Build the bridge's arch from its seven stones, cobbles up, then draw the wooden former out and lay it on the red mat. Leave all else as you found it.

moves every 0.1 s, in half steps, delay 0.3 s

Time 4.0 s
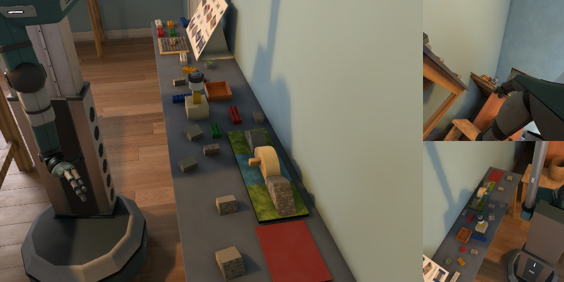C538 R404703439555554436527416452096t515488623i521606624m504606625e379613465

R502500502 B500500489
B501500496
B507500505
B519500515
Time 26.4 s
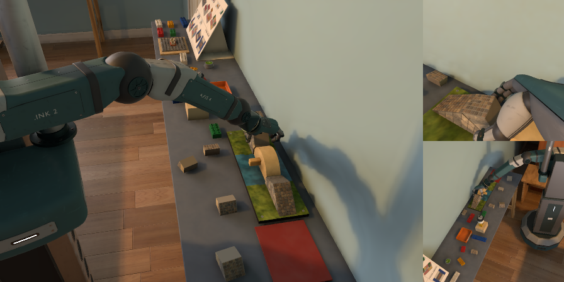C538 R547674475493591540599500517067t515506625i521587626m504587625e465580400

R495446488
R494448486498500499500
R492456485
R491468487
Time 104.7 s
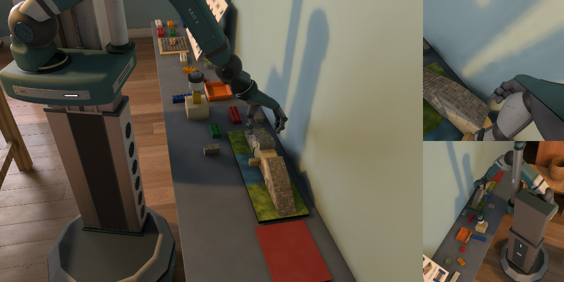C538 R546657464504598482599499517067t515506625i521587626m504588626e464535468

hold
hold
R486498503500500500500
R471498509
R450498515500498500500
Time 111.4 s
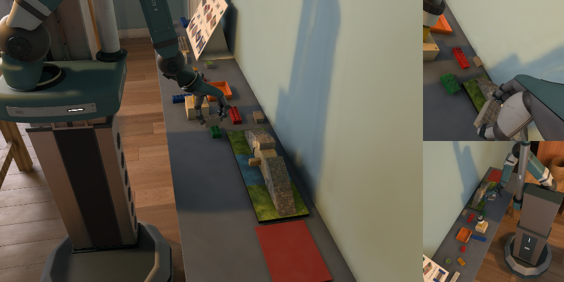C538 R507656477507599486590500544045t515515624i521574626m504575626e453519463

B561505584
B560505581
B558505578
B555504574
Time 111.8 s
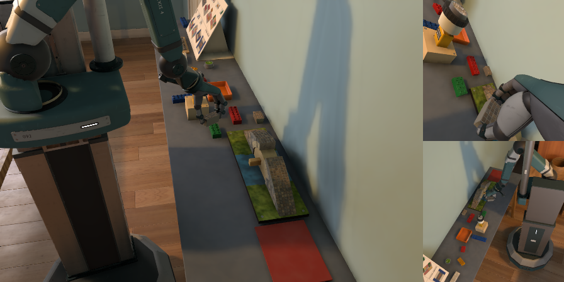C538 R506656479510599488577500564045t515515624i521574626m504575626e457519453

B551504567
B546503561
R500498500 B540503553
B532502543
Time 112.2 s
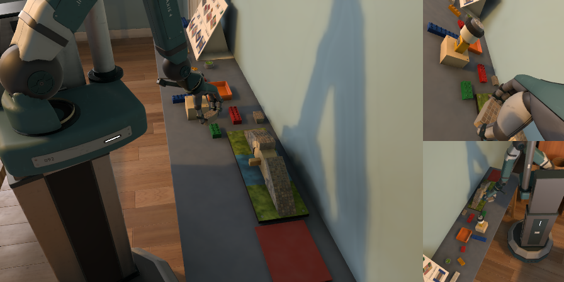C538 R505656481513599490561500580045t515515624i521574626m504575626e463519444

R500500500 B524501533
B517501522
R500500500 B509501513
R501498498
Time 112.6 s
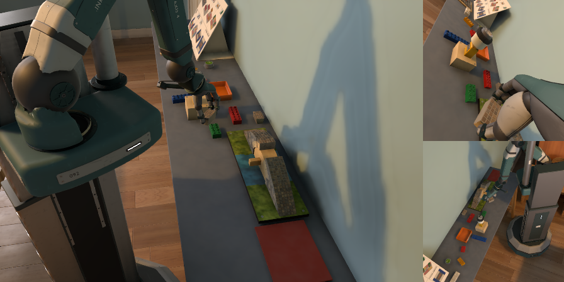C538 R504656481514599492548500588044t515515624i521574626m504575626e468519439

hold
hold
hold
hold
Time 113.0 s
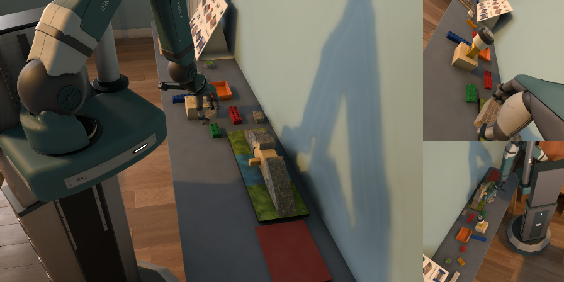C538 R504656481514599493546500589044t515515624i521574626m504575626e470519437

R501498498 B500500500
R509498492500504500500
R521496483502508501500
R538492471503516502500
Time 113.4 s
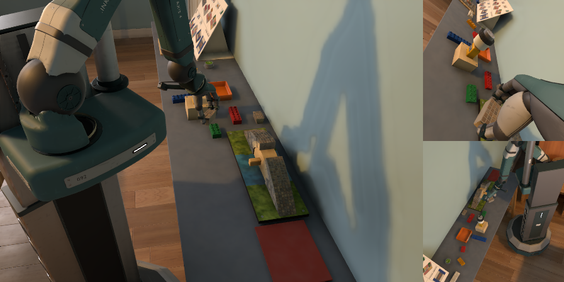C538 R504656481514599493546500589044t515515624i521574626m504575626e470519437

R553490460504522501500
R564490453506526502500
R568490452505530504500
R570492453506530505500
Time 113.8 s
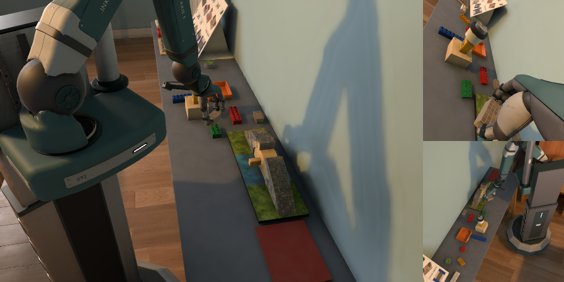C538 R509655477513599493553499585044t515515624i521574626m504575626e472519435

R567494453508530503500
R564496453508530503500
R563498458508528503500
R561500461508528506500
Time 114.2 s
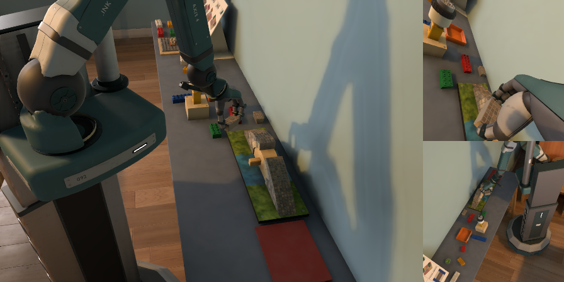C538 R523653468509600495569498572044t515515624i521574626m504575626e477518429

R557502463508528506500
R553504465511528506500
R547508468511528506500
R542512472511528506500
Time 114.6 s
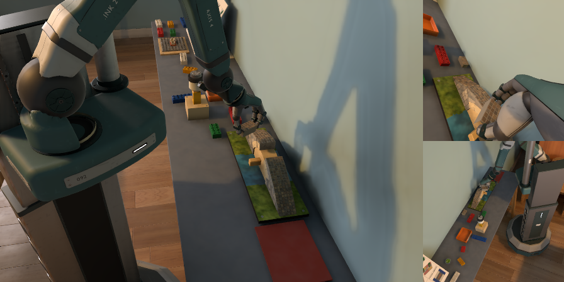C538 R534653462505600499581497559044t515515624i521574626m504575626e482519424

R540512475512526507500
R534514476512526507500
R529516479511524506500
R523518483511520506500
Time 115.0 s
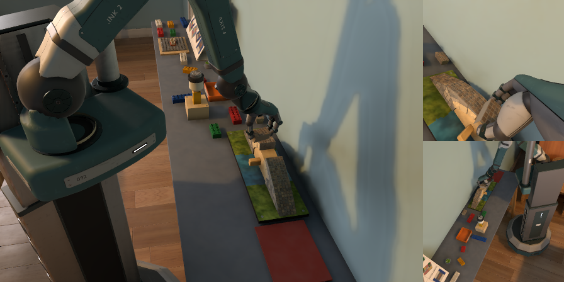C538 R544655456500600507592497539044t515515624i521574626m504575626e487522421

R518520486509518505500
R514524488
R511526489500504500500
R509522492
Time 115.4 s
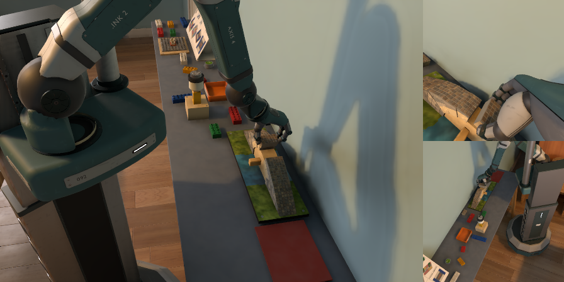C538 R550658452497599515597500523044t515515624i521574626m504575626e492526419

R504516495
hold
hold
hold
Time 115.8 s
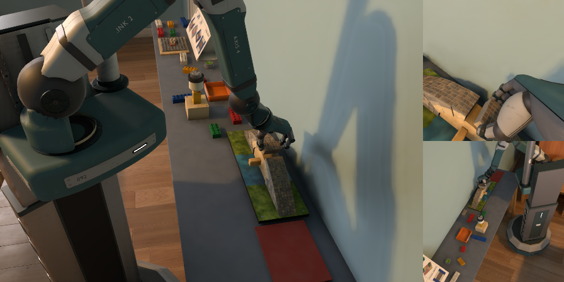C538 R552663451497599516598500520044t515515624i521574626m504575626e495530419

R498502499
R500504497
R500506497
R501508496501502498500
R501510496
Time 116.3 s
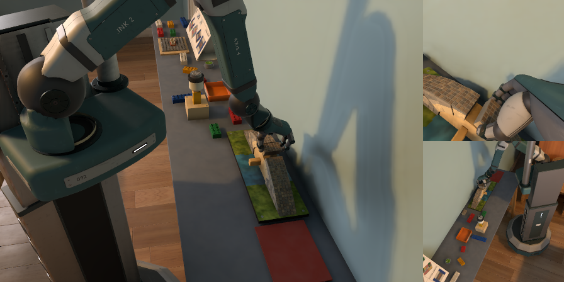C538 R552664451497599516598500520044t515515624i521574626m504575626e496531420

R499510494
R501510496
R501508496
R501506496501500498500
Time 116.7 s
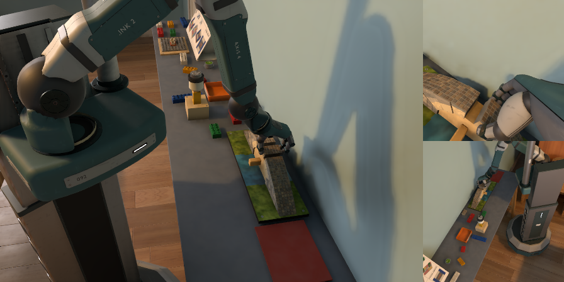C538 R552666450498599517598499519044t515515624i521574626m504575626e497532420

R501506496
hold
R500502497500500500500
hold
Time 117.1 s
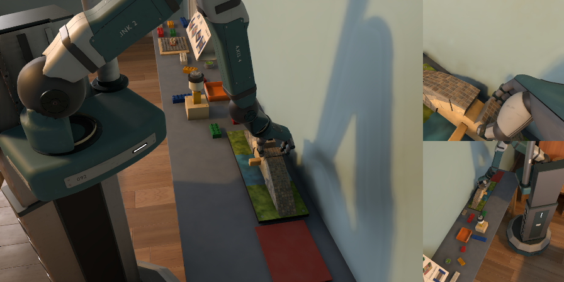C538 R552668449498599517598499519044t515515624i521574626m504575626e498534420

hold
Rt500516497i500490498m500494498
Rt500505500i500497500m500498500
Rt500499500i500501500m500501500
Rt500497500i500503500m500503500
Rt500495500i500505500m500505500
Rt500489499i500514499m500513499
Rt500493500i500511500m500511500
Ri500506500m500506500
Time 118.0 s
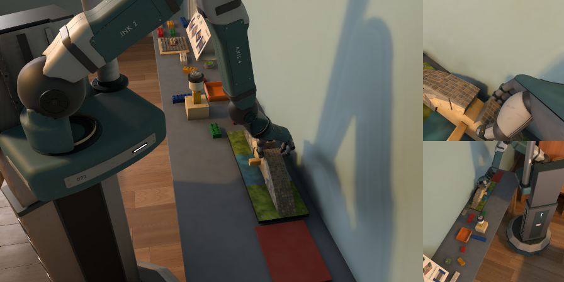C538 R552668449498599517598498519048t516513625i521577626m504577626e499534420

R500498500m500501500
R500492500t500501500
R499484502
R498470503
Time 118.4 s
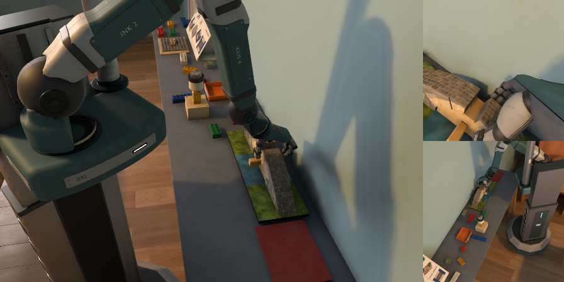C538 R552668449498599517598498519069t515505624i521589626m504588626e499534420

R494460505
R487454507502500501500
R481454511
R482460514502498501500
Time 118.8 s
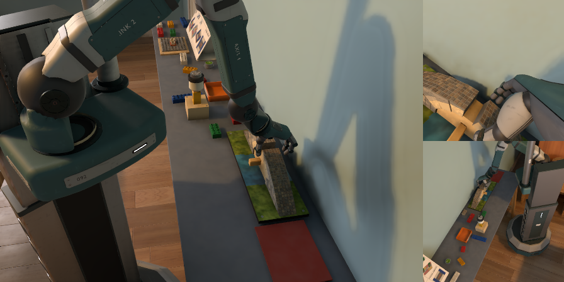C538 R552665449498599517598498519067t515506624i521588626m504588625e497532419

R482470514
R486482512502498501500
R488488509
hold
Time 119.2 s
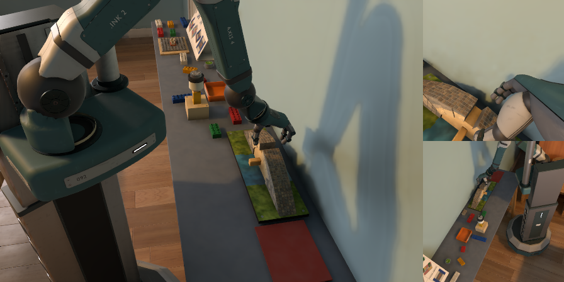C538 R549657451498598518598499519067t515506624i521588626m504588625e491524418

R498498503
hold
hold
R494496508500496497500
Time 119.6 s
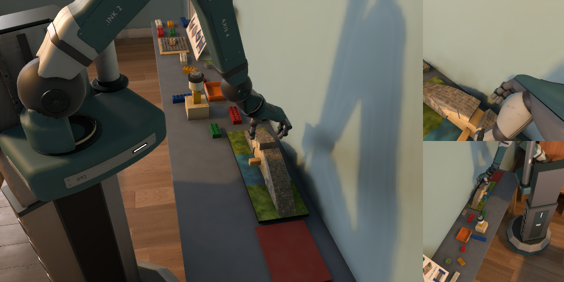C538 R546653453497598519598499520067t515506624i521588626m504588625e488522418

R489492517498490496500
R482488529496484492500
R478486541495478491500
R477486556494472488500
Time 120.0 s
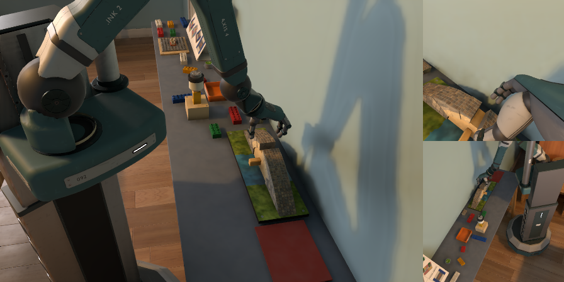C538 R546653454498598518598498522067t515506624i521588626m504588625e488522419

R480488565493470487500
R483492571494470485500
R486494573494470485500
R489496573492470484500
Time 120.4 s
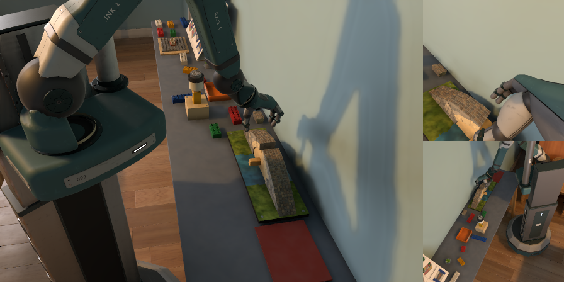C538 R542650463503599514592492538067t515506624i521588626m504588625e485520422

R491498574491470485500
R494502574491470485500
R496504573492470484500
R499506573492472481500
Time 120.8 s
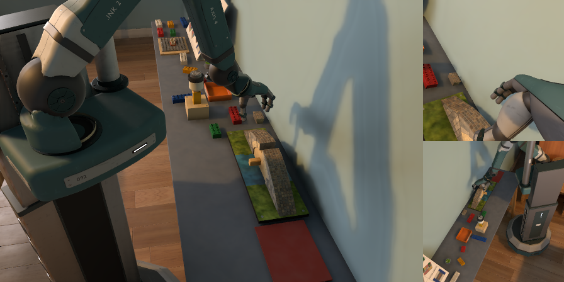C538 R540649477511599510580485558067t515506624i521588626m504588625e483522428

R500510571491472483500
R503514568491472483500
R504516566489474481500
R505520562490474480500
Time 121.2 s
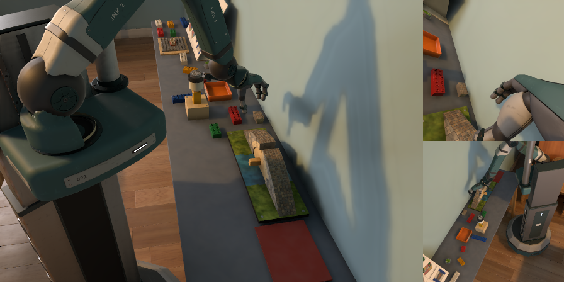C538 R540650491521598507565481574067t515506624i521588626m504588625e482526435

R506522558490474480500
R507524556489474479500
R510524553489476479500
R509526547489476479500
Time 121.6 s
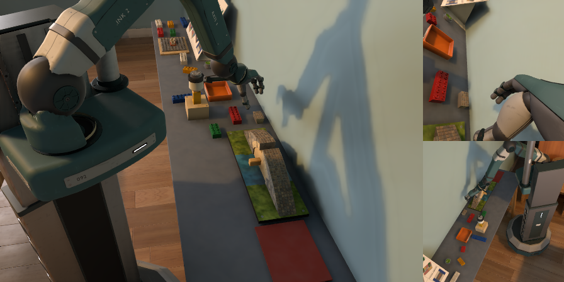C538 R542654504533594504547480586067t515506624i521588626m504588625e482533442

R507528543489476479500
R508530539487476477500
R509532535486478479500
R508534529486478479500
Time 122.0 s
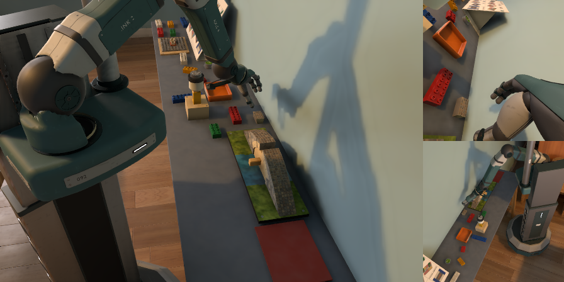C538 R545659515546589503528483595067t515506624i521588626m504588625e483541448

R506534525486478479500
R507534521486478479500
R506534515486480479500
R506534512488484483500
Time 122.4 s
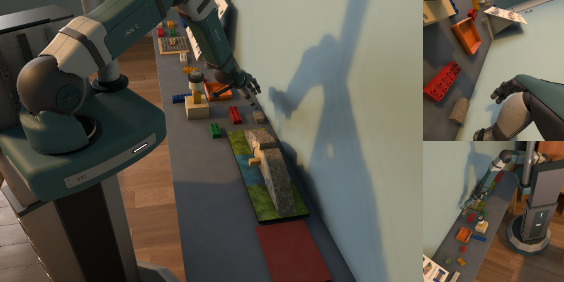C538 R547666522558581503510490599067t515506624i521588626m504588625e484550452

R505532509491488488500
R505534506495494494500
R505534504
R503526502
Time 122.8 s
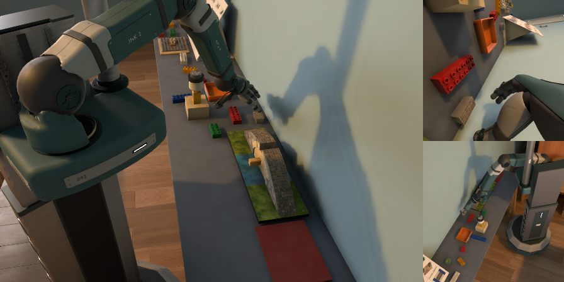C538 R549672525568573503496499600067t515506624i521588626m504588625e485558455

R502518501
hold
hold
hold
